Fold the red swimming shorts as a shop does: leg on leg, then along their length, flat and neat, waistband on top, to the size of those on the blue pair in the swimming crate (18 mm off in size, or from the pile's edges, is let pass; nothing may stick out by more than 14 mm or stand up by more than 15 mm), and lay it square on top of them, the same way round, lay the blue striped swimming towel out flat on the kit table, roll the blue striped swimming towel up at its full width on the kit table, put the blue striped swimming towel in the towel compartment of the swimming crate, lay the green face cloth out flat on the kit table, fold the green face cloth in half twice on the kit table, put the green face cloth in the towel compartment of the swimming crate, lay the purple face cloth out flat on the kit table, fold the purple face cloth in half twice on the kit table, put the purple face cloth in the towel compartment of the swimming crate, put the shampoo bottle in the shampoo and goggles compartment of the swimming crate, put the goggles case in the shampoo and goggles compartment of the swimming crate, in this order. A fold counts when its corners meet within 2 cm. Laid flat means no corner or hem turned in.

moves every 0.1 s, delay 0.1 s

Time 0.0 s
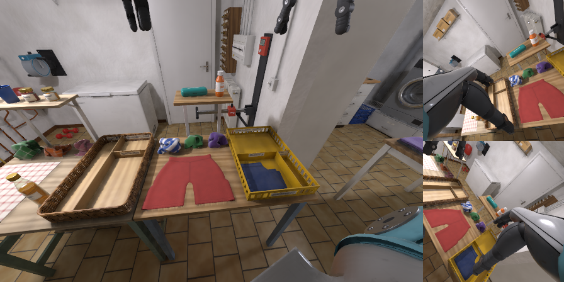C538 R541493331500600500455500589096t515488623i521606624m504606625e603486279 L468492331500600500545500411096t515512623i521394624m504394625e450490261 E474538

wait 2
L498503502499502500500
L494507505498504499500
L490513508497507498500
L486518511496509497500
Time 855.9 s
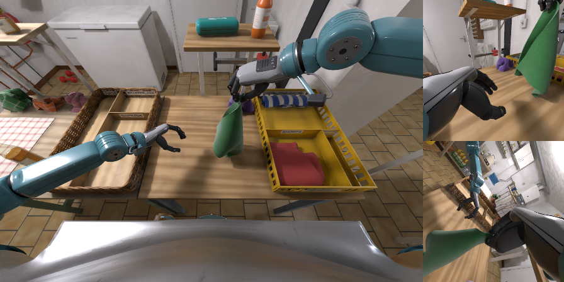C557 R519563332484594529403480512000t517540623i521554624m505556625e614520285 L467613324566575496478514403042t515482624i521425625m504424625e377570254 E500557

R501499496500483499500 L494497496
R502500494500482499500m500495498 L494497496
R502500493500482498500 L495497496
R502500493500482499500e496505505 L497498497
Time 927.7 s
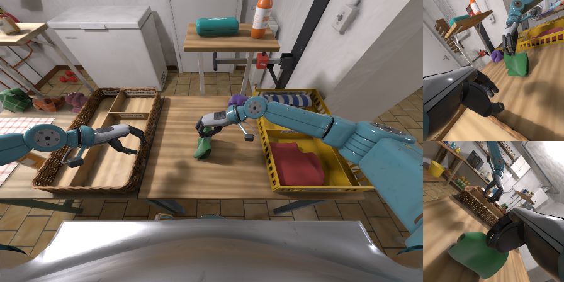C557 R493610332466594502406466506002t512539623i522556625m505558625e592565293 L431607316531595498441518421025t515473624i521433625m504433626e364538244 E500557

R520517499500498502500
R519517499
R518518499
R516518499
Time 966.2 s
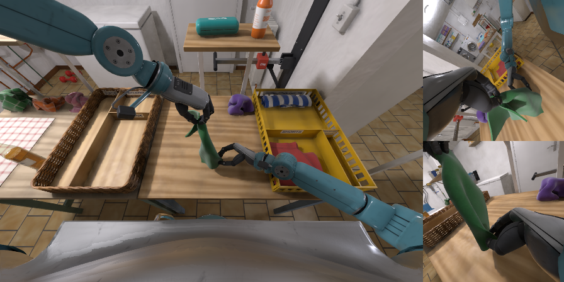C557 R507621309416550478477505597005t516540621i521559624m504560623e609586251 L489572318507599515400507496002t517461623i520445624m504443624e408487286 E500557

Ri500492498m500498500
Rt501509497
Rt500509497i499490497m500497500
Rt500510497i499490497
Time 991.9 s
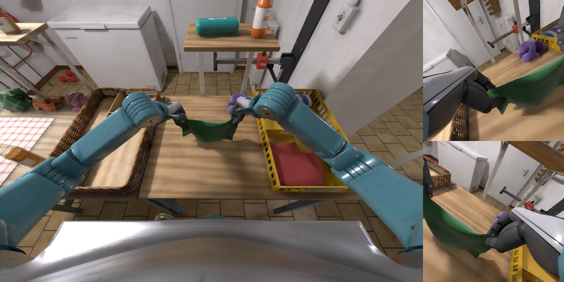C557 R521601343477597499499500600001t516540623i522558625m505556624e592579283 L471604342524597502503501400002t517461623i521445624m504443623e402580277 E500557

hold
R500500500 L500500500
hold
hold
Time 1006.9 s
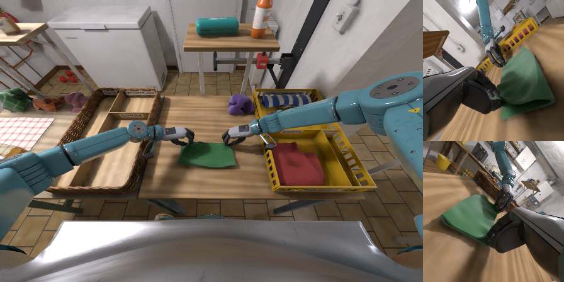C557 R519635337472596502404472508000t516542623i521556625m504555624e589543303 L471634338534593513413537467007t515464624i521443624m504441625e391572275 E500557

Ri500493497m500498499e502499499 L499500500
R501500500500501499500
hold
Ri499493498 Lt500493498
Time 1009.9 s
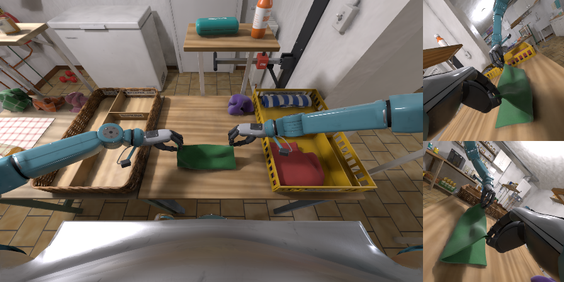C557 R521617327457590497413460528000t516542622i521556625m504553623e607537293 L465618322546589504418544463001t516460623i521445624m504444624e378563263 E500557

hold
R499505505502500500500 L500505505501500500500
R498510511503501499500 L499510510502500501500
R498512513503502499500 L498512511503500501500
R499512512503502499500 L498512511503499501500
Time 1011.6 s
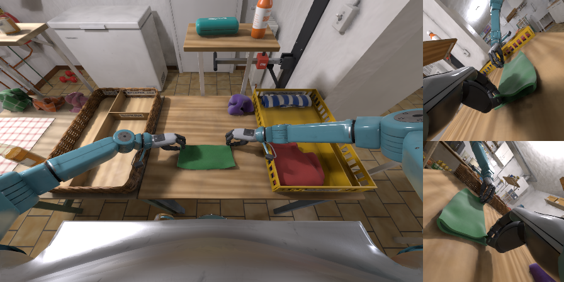C557 R521634337461591513413459528000t515542622i521556625m504553623e602554293 L464634331542589516416545468001t516460623i521445624m504444624e386575265 E500557

hold
hold
R497499501t501506498i499494498 L502499501500501501500t501494498i500505499
R495497502499500499500t501500500i500498499m500503501 L504498502m500501500
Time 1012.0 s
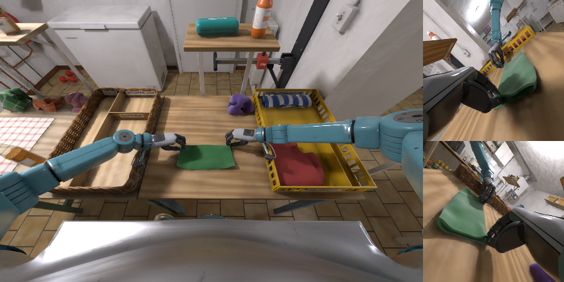C557 R520635337461591513413459528000t515542622i521556625m504553623e602554293 L464634331541590516416544468001t516460623i521445624m504444624e386575265 E500557

R495497503499500498500t500493502i500504501m500507502 L504497502499500501500t500497499i500502499m500499500
R496498503t500492502 L503498501499500502500t500503501i500498500m500497501
R497498502500500499500t500486502i500509501m500509501 L502499501499500502500t499510502i500491501m500491501
R498499501500500498500t500495500i500503500m500502500 L502499501t499507502i500494501m500496501
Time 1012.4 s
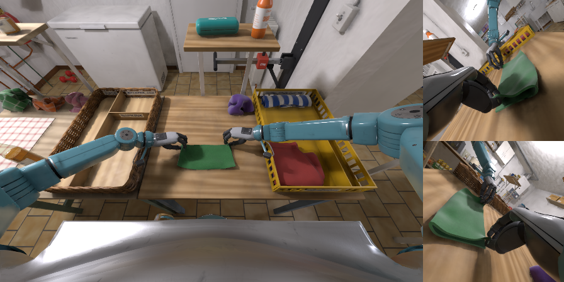C557 R519634338463592512412461528009t515536624i521559625m504560625e600552294 L465633332539591515415542468004t516462623i521443625m504442625e386573267 E500557

R500499500499500498500t500494500i500505500m500505500 L500500500499500502500t499509501i500492501m500494501e498493505
R502500500t500499500i500501500m500501500 L498500500499500503500t500502500i500498500m500499500
R504500500500500499500t500497500i500503500m500504500 L496500500499500503500t500504500i500497500m500496500
R506500500500500498500 L496501500499500503500t500501500i500499500m500499500
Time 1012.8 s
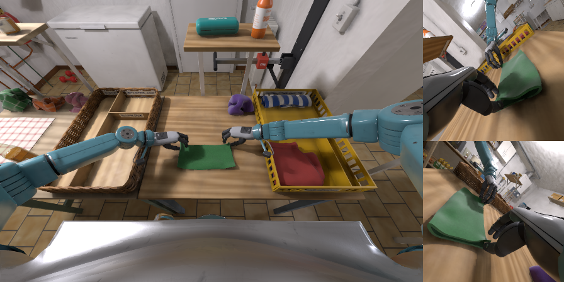C557 R519633338465593511412463529020t515529624i521564626m504564625e599551295 L465633332536592514414539468019t515470625i521436626m504436626e385571269 E500557

R507499500t500498500i500502500 L495501499499500503500t500503500i500497500m500497500
R507499499499500498500t500498500i500502500m500502500 L495500500499500503500i500498500
R506496497499499497500t500497500i500503500m500503500 L495496499498498504500
R506492495498497495500i500502500m500502500 L494490498498496504500
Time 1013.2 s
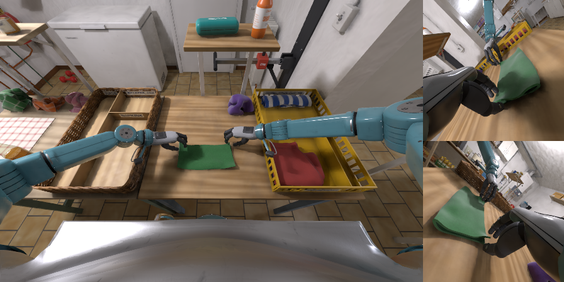C557 R522633338468594510410466529025t515527624i521567625m504567625e600549295 L463633332532594512412534467025t515473625i521433626m504433626e384569270 E500557

R507487493498497494500t500496500i500504500m500503500 L492482498498495504500
R506484491498497494500i500502500 L491477498498495504500
R505485490498497494500t500496500i500504500m500504500 L490475498498495504500
R503489490498496493500t500498500i500502500m500502500 L489476496498495504500
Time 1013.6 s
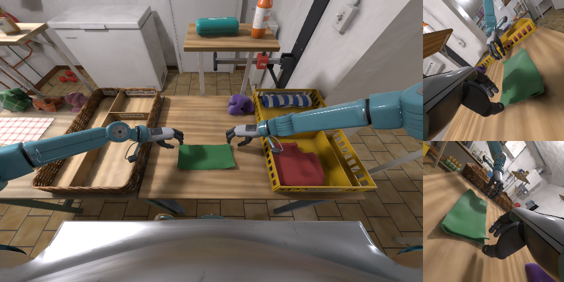C557 R525628335475597507407474526033t515523624i521571625m504571625e601539297 L459626331525596512413528459025t515473625i521433626m504433626e380560271 E500557

R501494490498497494500t500497500i500503500m500503500 L485478495495493501500e487477493
R500497491498498495500 L480479493493490498500
R499499491499498495500t500497500i500503500m500503500 L474479490492488497500
R499499491499497495500 L471480488492487497500
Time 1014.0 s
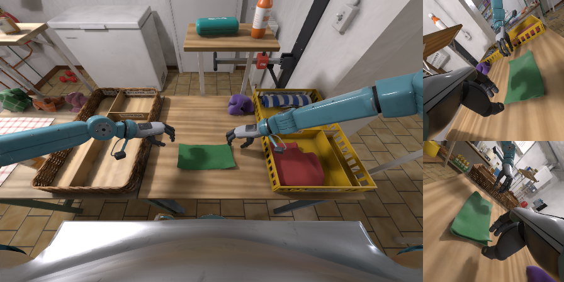C557 R526625330483598504404483522039t515520624i521574626m504574625e598531299 L452616328524597508419524447025t515473625i521433626m504433626e374550267 E500557

R498499491499497495500t500497500i500503500m500503500 L470481488491487497500
R499499493499498495500 L472484488491488497500
R499499495499498496500t501497500i500502500m500502500 L478488490492488496500
R499500496499497496500 L485492494493488496500
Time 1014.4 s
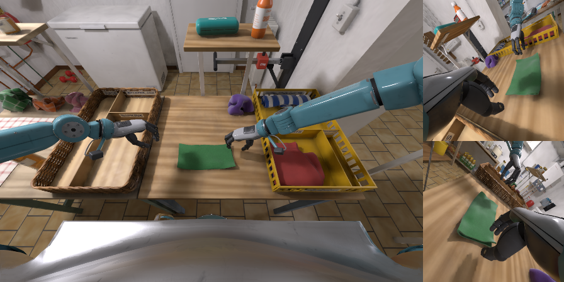C557 R525625327490599502402490519045t515517624i521577626m504577625e595526301 L440609323527596501431520430025t515473625i521433626m504433626e368543256 E500557

R499500498499498497500 L493497497495493498500
L498499499
hold
L500500500500500500500
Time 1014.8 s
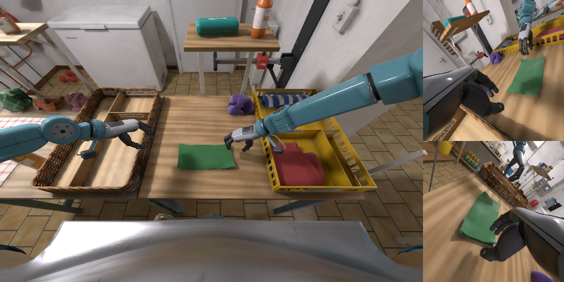C557 R525625326493600501402493517047t515516624i521578626m504578625e591523302 L437607321530595498438518424025t515473625i521433626m504433626e366541251 E500557

hold
hold
R496506498500499501500
R491511496500499502500
R490513496500499502500
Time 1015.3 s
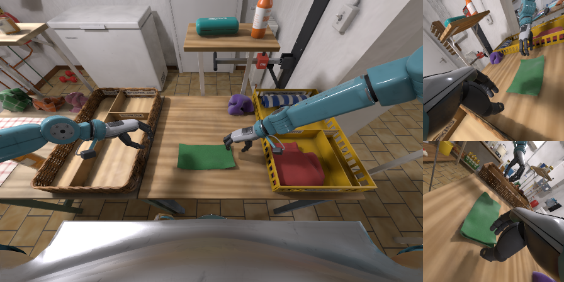C557 R523627325492600501402492516047t515516624i521578626m504578625e591526303 L437607321530595498438518423025t515473625i521433626m504433626e366541252 E500557

R492512496501498502500t500501500m501499500
R494511497501498502500
R496510498500499502500i500499500
R497509499500500502500
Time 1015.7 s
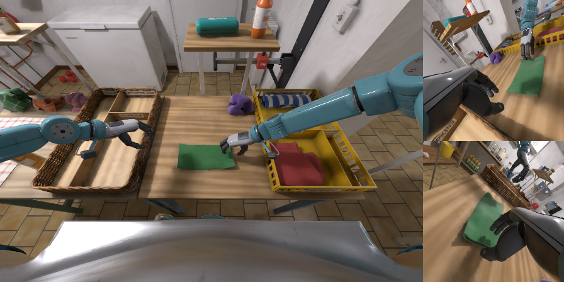C557 R521631324490599501402489514046t515516624i521578626m504577625e591531303 L437607321530595498438518424025t515473625i521433626m504433626e366541252 E500557

R499509500
R500509500501500501500t500501500i500499500
R499507500t499500500
R500506500t500504500i500497500m500498500
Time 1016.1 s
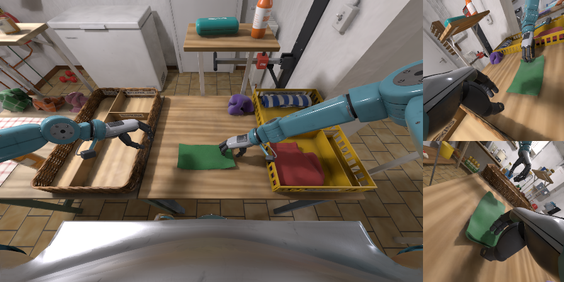C557 R520635324488599502402488514045t516517624i521577626m505577625e592536303 L437607321530595498438518424025t515473625i521433626m504433626e366541252 E500557

R500504500500500501500t500502500
R499502500t500503500i500497500
R499502500500500501500t500509499i500494499m500497499
R498502500500500502500t501514498i500492498m500496499 L500500501
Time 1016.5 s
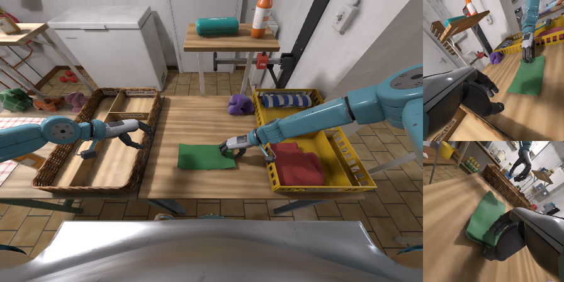C557 R520636324487599502402487514042t515518624i521574626m505575625e592537302 L437607321530595498438518424025t515473625i521433626m504433626e366541252 E500557

Ri500493498m500496499
R499501500t501511498i499492499m500495500
R499501500500500501500t500509498i499492499m500495500
R498501500500500502500t500508498m500495499
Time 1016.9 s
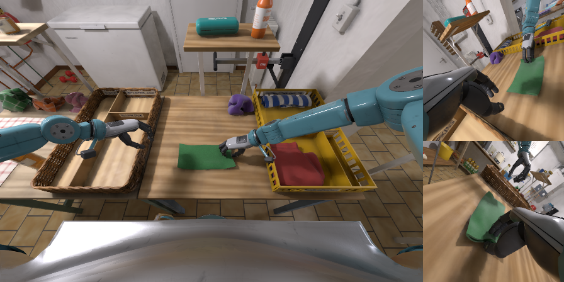C557 R519636324485599502402485514021t516532622i521566624m505570624e592539302 L437607322530595498438518424025t515473625i521433626m504433626e366541252 E500557

R498501500t500507498i500494499m500495499
R498501500500500502500t500505499i500495499
R498501501t500504499m500496500
R498501501501500502500t500505499i500496499m500496500e504508497
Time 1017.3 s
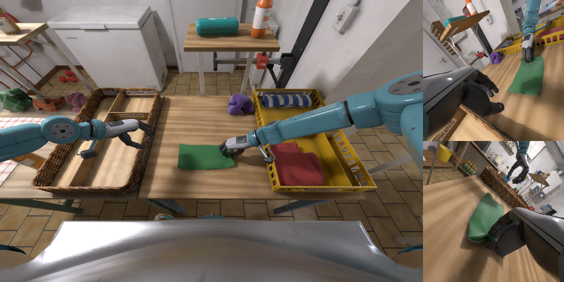C557 R518636324482598502403482514011t516537621i520560623m505566624e593540301 L437607322530595498438518424025t515473625i521433626m504433626e366541252 E500557

R497501501501500502500i500496499e505508496
R498501500500500502500t500505499i500496499m500497499
R498501500500500502500t500505499i500496500m500497500
R498501500500500502500
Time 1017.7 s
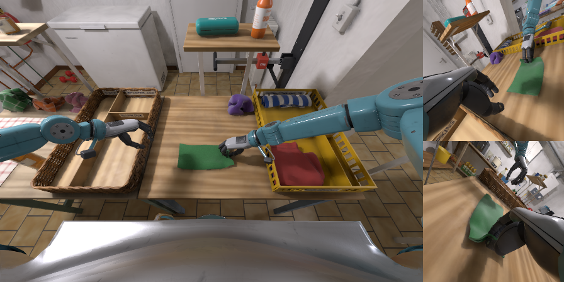C557 R517636324479598503403479514006t517539621i520558623m505563624e595543300 L437607322530595498438518424025t515473625i521433626m504433626e366541252 E500557

R499501500500500502500t499505499i500495499m500497500
Rt499506499m500497500
Rt499504499
Rt499502500i500498500
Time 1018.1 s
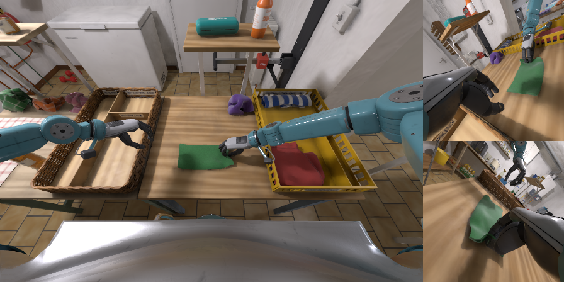C557 R517636324477597503404477514004t517540622i521557624m504561624e596544299 L437607322530595498438518424025t515473625i521433626m504433626e366541252 E500557

Rt499499500i500499500m500499500
Rt498498501
Rt498498501i500501500
Rt499498501i500501501
Rt499498500m500500501
Rt500499500i501502501
hold
Rt500499501
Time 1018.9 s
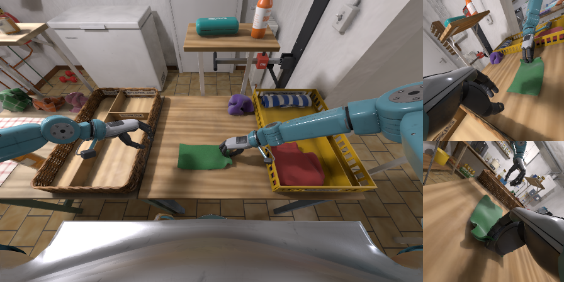C557 R517636324477597503404477514009t515535624i521557625m505560625e596544299 L437607322530595498438518424025t515473625i521433626m504433626e366541252 E500557

R500501500t500502500i500499500m500499500 L498499498
Rt501508498i500496499m500497499 L494497494500499500500
R500501500t501513496i499493498m500495498 L490495490499498499500
Rt501513496i499492498m500495498 L488494489499498498500
R500499500 L488495489499498498500
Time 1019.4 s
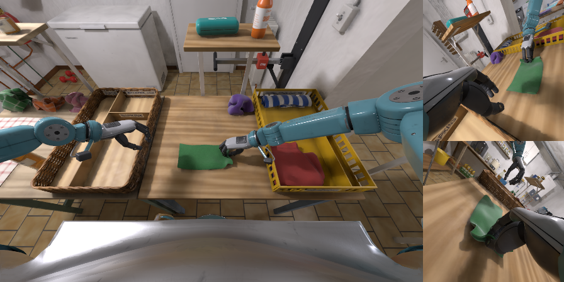C557 R517636324477597503404477514003t516539623i521556624m505559625e596544299 L435606319530595498439518423025t515473625i521433626m504433626e365539248 E500557

R500497500500499500500t501511496i500493497m500496499 L489495490
R499493501i500492497m500496499 L490495490500498499500
R498489501500498501500t501512496 L491496491500498499500
R497485500 L491496491499498498500
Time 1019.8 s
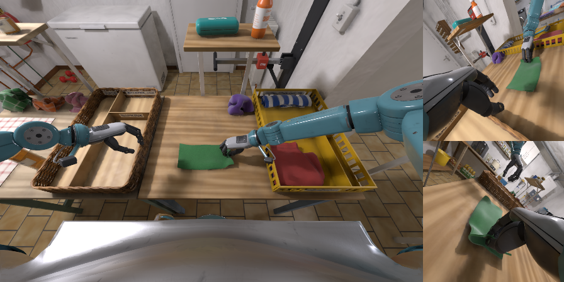C557 R516634325477597503404477512000t515540623i521556625m504555624e596542300 L430603314533594498442519421025t515473625i521433626m504433626e364535240 E500557

R496483500500498500500i499491497 L492496492
R494480500m500498499 L492496493499498499500
R490476500500499499500 L493497494499498499500
R486474500500499498500t502511496i499490496m500497499 L494497494499498498500
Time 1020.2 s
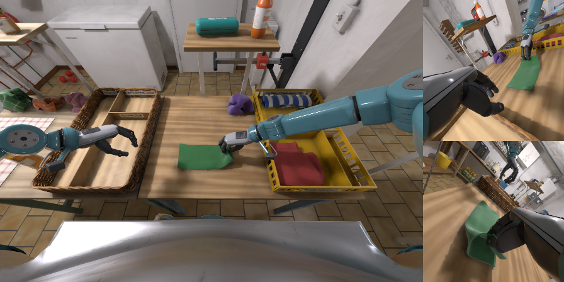C557 R515627325476597502403476510000t515541623i521556625m504555624e595537301 L426602311534594498444519419025t515473625i521433626m504433626e363533237 E500557

R483474500500498498500 L494498494
R480476500499498497500 L495498495499499498500
R478481500499499495500 L496498496499498498500
R476485500500499494500 L496498497
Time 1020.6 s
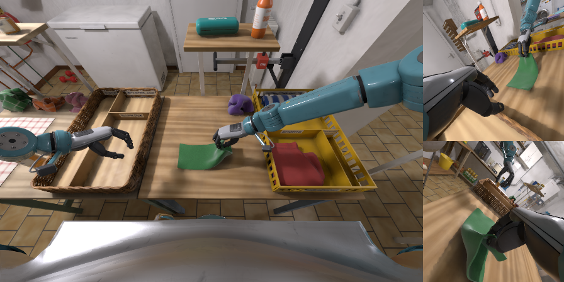C557 R507616324480598501402480508000t514542623i521556625m504555624e586523305 L424601309537593498447519417025t515473625i521433626m504433626e363531233 E500557

R476489499500499494500 L497499497500498499500
R477491499499499494500 L497499498500498499500
R482493500499500494500 L498500499499498498500
R488495500500500495500 L499500499
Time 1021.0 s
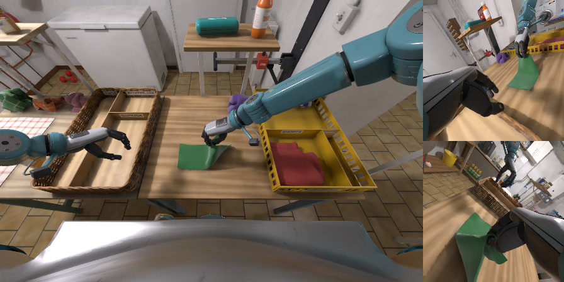C557 R498612324488599501401488507000t514542623i521556625m504555624e574515307 L423600308538592499449520416025t515473625i521433626m504433626e363530231 E500557

R494498501500500497500
hold
hold
hold
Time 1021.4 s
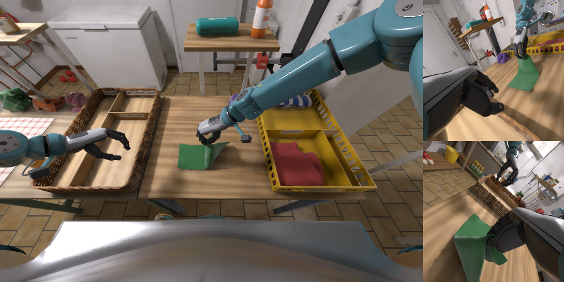C557 R495610324493600500400493507000t514541623i521556625m504555624e567511307 L423600307540592498450520415025t515473625i521433626m504433626e363530231 E500557

hold
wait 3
R510503500500500502500
R520506500501500505500
R524508500501501507500
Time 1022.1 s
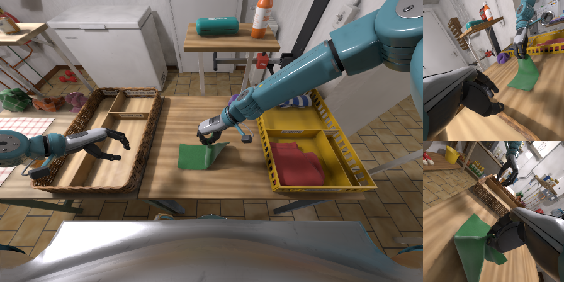C557 R497611324492600500401492507000t514541623i521556625m504555624e570512307 L423600307540592498450520415025t515473625i521433626m504433626e364530231 E500557

R522509500500501507500
R519509500500501506500
R518510500501501506500
R517512500501500506500
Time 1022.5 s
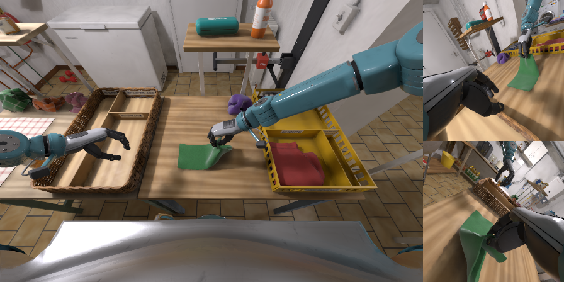C557 R506614324483598501402483508000t514542623i521556625m504555624e585521305 L423600307540592498450520415025t515473625i521433626m504433626e363530231 E500557

R517514500500501505500
R515515500500501504500
R514516499500501504500
R512516500501501505500
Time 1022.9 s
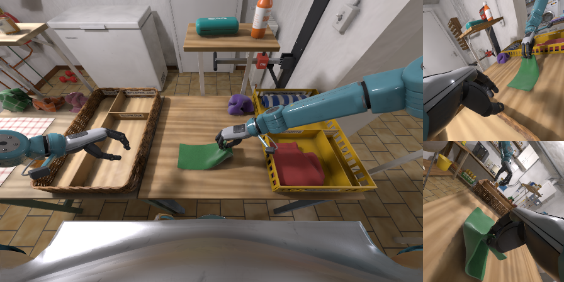C557 R512620324475597502404475509000t514542623i521556625m504555624e595531301 L423600307540592498450520415025t515473625i521433626m504433626e363530231 E500557

R511515500501501505500
R510515500500500504500
R509516500500500504500
R509516500501500503500
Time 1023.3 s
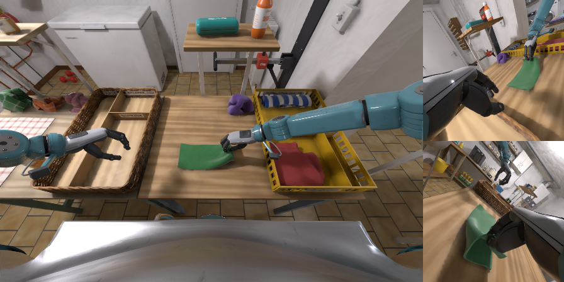C557 R517626324469595503406469510000t514542623i521556625m504555624e600540297 L423600307540592498450520415025t515473625i521433626m504433626e363530231 E500557

R508515500501500503500
R506512500500500503500
R504508499500500503500
R501504500t502507498i499493498m500498500
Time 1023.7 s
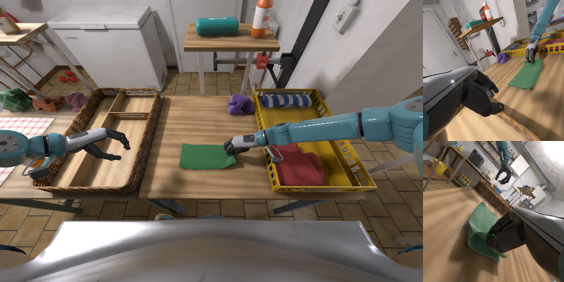C557 R520632324464593503407464510000t514542623i521556625m504555624e602547294 L423600307540592498450520415025t515473625i521433626m504433626e363530231 E500557

R499501500500500499500t501498500i500499499m500502500
R498500500t501491502i500505500m500506501
R497500500500500498500t501493502i500503500m500504501
Rt501488502i500509501m500508501
